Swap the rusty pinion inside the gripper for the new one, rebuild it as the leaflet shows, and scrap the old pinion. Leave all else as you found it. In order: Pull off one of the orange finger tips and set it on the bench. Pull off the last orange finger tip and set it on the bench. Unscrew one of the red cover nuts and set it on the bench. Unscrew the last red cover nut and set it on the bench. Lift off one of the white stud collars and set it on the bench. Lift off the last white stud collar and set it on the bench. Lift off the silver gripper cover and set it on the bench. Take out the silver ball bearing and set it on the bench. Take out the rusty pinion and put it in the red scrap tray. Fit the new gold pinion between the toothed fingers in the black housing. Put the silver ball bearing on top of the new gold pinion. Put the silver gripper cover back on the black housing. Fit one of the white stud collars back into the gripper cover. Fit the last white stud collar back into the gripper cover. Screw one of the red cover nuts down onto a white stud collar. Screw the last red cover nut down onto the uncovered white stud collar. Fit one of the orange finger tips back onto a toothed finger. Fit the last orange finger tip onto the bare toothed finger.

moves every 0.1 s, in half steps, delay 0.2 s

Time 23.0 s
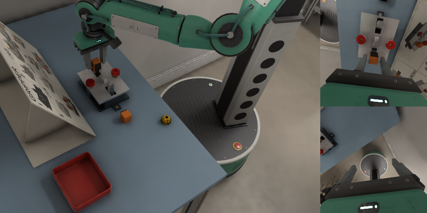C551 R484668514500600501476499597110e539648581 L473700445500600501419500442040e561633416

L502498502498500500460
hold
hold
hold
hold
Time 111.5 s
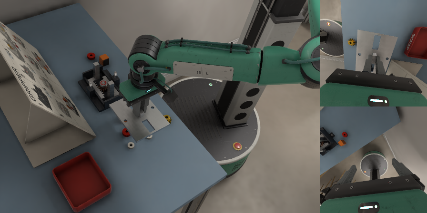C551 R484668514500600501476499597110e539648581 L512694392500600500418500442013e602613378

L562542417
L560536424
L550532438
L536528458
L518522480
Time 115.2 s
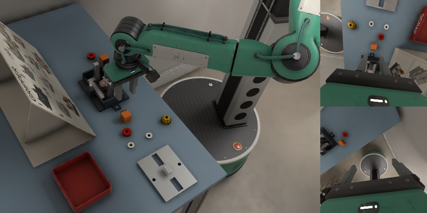C551 R484668514500600501476499597110e539648581 L494690416500600500418500442036e583623390

L437512589
L452534571
L471554545
L488554523
L498540509
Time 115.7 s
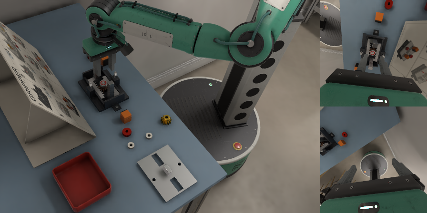C551 R484668515500600501476499597110e539648581 L480696436501600500418501442036e567629405

L500520502
hold
hold
L502498502
hold
hold
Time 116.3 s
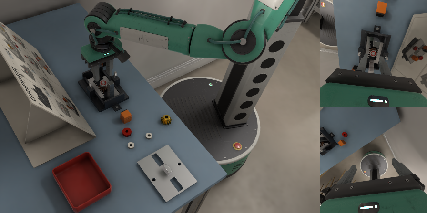C551 R484668515500600501476499597110e539648581 L479702436500600500418500442036e567631407

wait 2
L502510502
L504522501
L504530501
L502530502
L502524502
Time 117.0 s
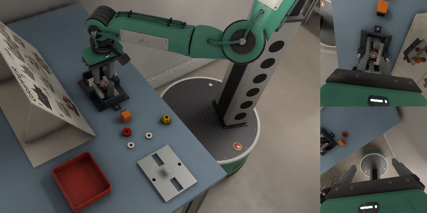C551 R484668515500600501476499597110e539648581 L480706436500600500418500442036e567632408

L502516502
L502508502
hold
hold
L500496502500500500465
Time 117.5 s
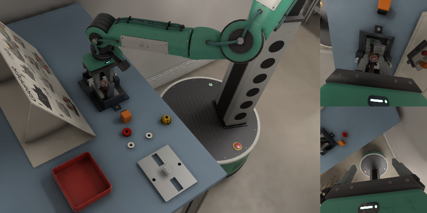C551 R484668515500600501476499597110e539648581 L480711436500600500418500442036e567633410

hold
hold
hold
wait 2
L502480502
L502458502
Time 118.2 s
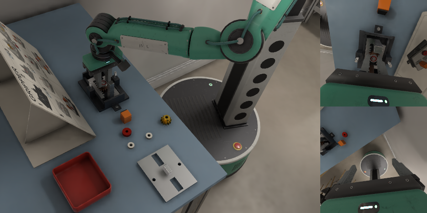C551 R484668515500600501476499597110e539648581 L480710436500600500418500442022e566632410

L502434502
L497422505
L476434523
L453456549
L431480570
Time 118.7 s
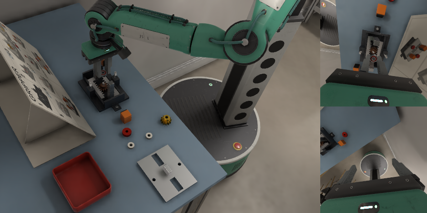C551 R484668514500600501476499597110e539648581 L478696438500600500418500442022e565630407

L420498578
L429532570
L444560557
L458574544
L468572533
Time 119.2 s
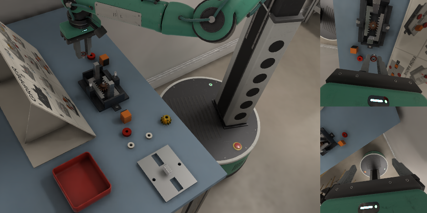C551 R483668515500600501476499597110e539648581 L460700455501600500418501442022e547628425

L480558521
L492540510
L498518502
hold
hold
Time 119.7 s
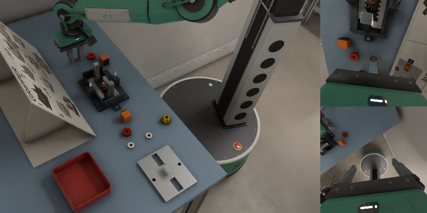C551 R484668515500600500476499597110e539649581 L455713460500600500418500442022e540627438

hold
L502498500
hold
L502504500
L504514499
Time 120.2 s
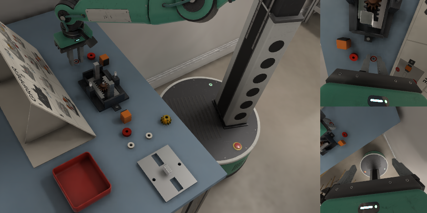C551 R484668515500600501476499597110e539648581 L455713460500600500418500442022e540627438

L504520499
L502520502
L502514502
hold
L504498499498500500514
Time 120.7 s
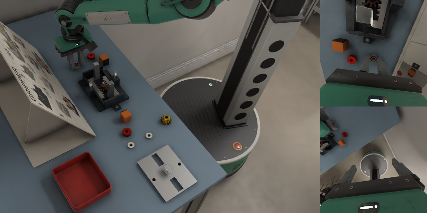C551 R484668515500600501476499597110e539648581 L455718460500600500418500442022e539627441

hold
L502498500500500500500
L502498500
hold
hold
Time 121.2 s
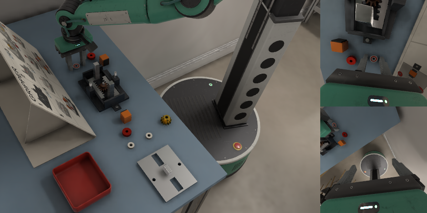C551 R484668515500600500476499597110e539648581 L455718460500600500418500442036e539626442

hold
hold
L504498499
hold
L504498499
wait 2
L506474499500500500497
L509448496
L521420481e528500431
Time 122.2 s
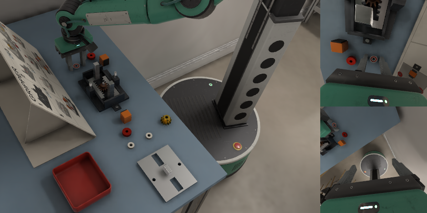C551 R484668515500600500476499597110e539649581 L455718460500600500418500442034e540627440

L538404466
L557408449
L569426439
L581456426
L584488425
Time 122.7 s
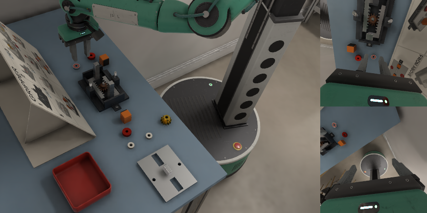C551 R484668515500600500476499597110e539648581 L464697452500600499418499442033e553628417

L571528438
L547558460
L523574483
L509574496
L501556504
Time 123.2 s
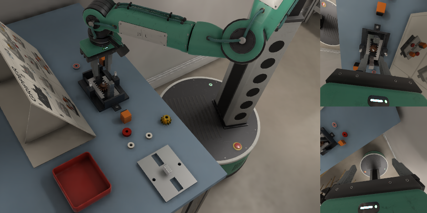C551 R484668514500600501476499597110e539648581 L480702436500600500418500442033e567631407

L502536502
L502514502
L504504499500500502467
hold
hold
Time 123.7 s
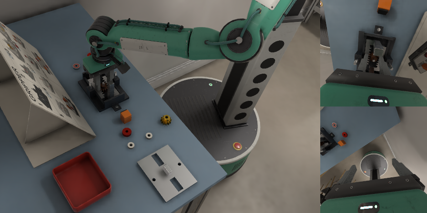C551 R484668515500600501476499597110e539648581 L480713436500600500418500442033e566633410

hold
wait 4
L499496504
hold
hold
hold
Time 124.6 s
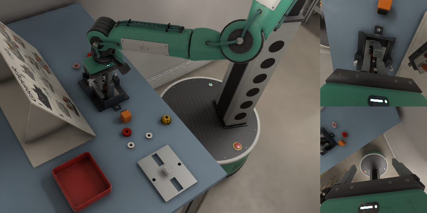C551 R484668515500600501476499597110e539648581 L480713436500600500418500442019e566633410

L500480502
L500460502
L500444502
L500434502
L501424496498502500500
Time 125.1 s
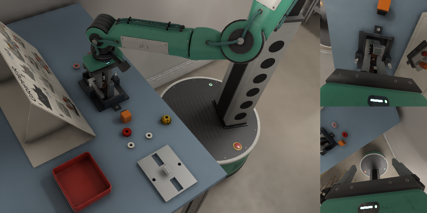C551 R484668514500600501476499597110e539648581 L480708436500600500418500442019e567631408

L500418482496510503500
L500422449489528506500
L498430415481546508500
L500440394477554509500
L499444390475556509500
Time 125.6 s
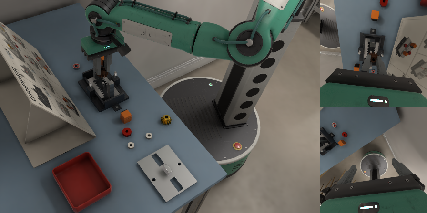C551 R484668515500600500476499597110e539648581 L479689429496600495411494454019e569624397

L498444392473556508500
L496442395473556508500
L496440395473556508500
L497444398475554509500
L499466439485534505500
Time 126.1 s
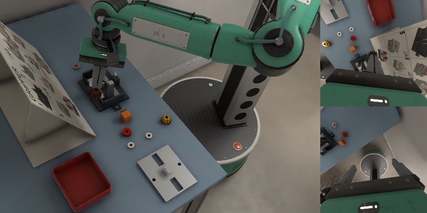C551 R484668514500600501476499597110e539648581 L478675400481596478402482506000e577609380

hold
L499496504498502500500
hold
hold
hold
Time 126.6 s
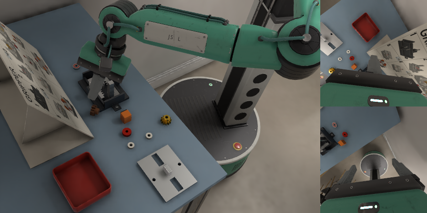C551 R484668514500600501476499597110e539648581 L477669389473593474406480528000e581604376

hold
L501512514503500495536
L498528531508502490500
L496546548515502485500
L494558558519502482500
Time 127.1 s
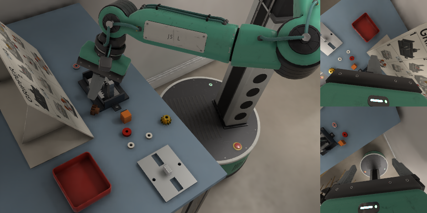C551 R484668514500600501476499597110e539648581 L477671391475594476406482528010e579606378

L495568566520502479500
L495566566522504477500
L497564562522504477500
L497562554519502482500
L500558537512500489500
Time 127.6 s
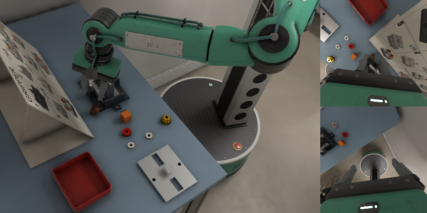C551 R484668514500600501476499597110e539648581 L476688406492599493404495528036e567614389

L501552522505500495500
L502542510
L503530504
L502514500
hold
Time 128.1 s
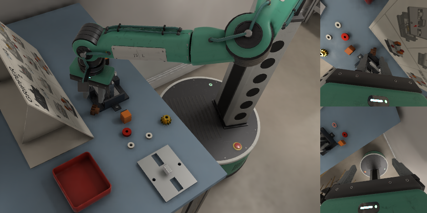C551 R484668514500600501476499597110e539648581 L475702412500600500404500529036e563619396

L500498502
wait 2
L503512504500498500500
L503526505500494500500
L503534505500492500500
L501532504498494500500
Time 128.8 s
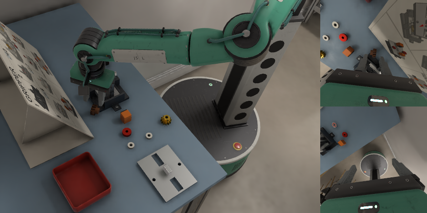C551 R484668514500600501476499597110e539648581 L475705412500600500404500528036e562620398

L503530504
L503528504
L504524501
L502520502
hold
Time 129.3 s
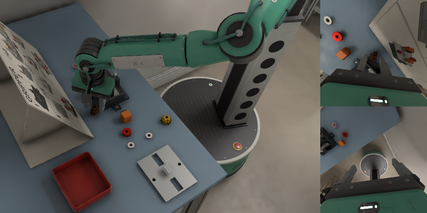C551 R484668514500600501476499597110e539648581 L475714413500600500403500524036e561623402

L500502502
hold
L502496502500498500464
L502496502
L502498502500500500500
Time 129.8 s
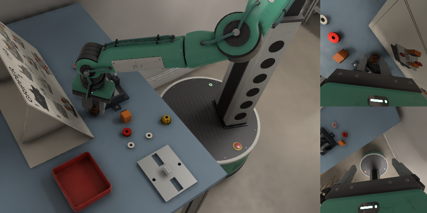C551 R484668514500600501476499597110e539648581 L475716413500600500403500524032e561623403

hold
hold
hold
L503478504
L506456501
L514440489498502502500
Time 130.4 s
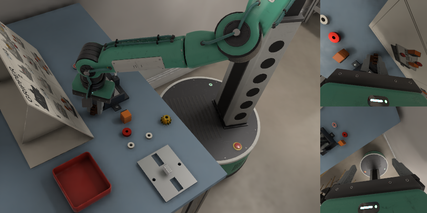C551 R484668515500600501476499597110e539648581 L475716413500600500403500524022e561623402

L523438473495506505500
L536452446489514508500
L542472420484522513500
L546486407481526516500
L547488404479526517500
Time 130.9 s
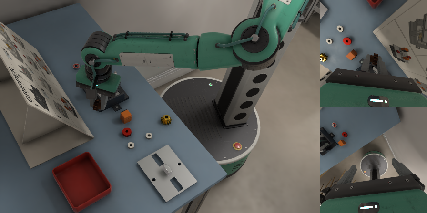C551 R484668515500600501476499597110e539648581 L481703405495600494405497531022e572617389

L542488406479526517500
L535492405479528519500
L513494405475528519500
L491498408473528518500
L466504417470528514500
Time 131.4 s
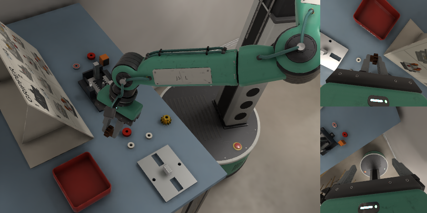C551 R484668514500600501476499597110e539648581 L490701379476595480416490554022e589610377

L450506427470528514500
L442508439470524512500
L442506447474522512500
L453504461480516510500
L468500474485510507500
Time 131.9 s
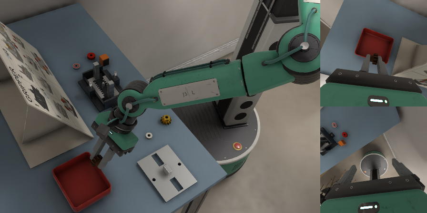C551 R484668514500600501476499597110e539648581 L479704359458584465433497574022e583611380

L485500489
hold
hold
hold
hold
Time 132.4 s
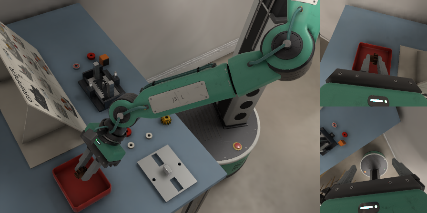C551 R484668514500600501476499597110e539648581 L473704354452579462438501578022e580613382

L503510504
L502526502
L502536502500502500500
L501534504
L501528504
L503520504
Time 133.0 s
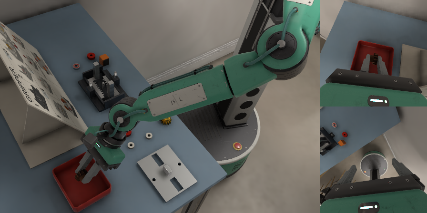C551 R484668514500600501476499597110e539648581 L473710353452579462438500579022e577616385

L502508502
L503500504500500500512
hold
hold
hold
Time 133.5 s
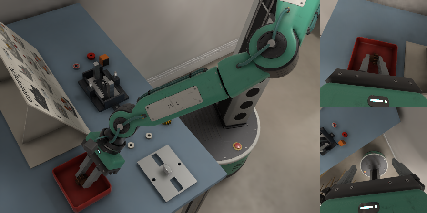C551 R484668514500600501476499597110e539648581 L473714354452579462439500579034e576617387

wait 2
L500476502
L500452502
L502428502
L505416503
L502408502
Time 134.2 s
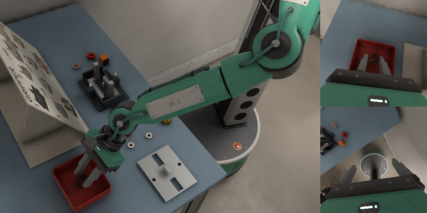C551 R484668514500600501476499597110e539648581 L473709353452579462438500579034e579613383

L500408502
L498408502
L501410504
L505410505
L513418514502496502500
